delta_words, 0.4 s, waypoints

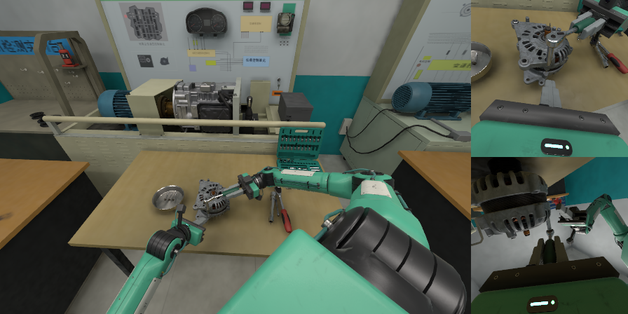R -33 584 497, -91 6 -42, 42 -1 -91, 21. L -131 637 404, 35 57 74, 90 0 -43, 0. Camera 735, 0 62 79, 100 0 0

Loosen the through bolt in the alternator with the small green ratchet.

R left 16 up 1 away 21 tipnear 1 ccw 18 close 21 L right 0
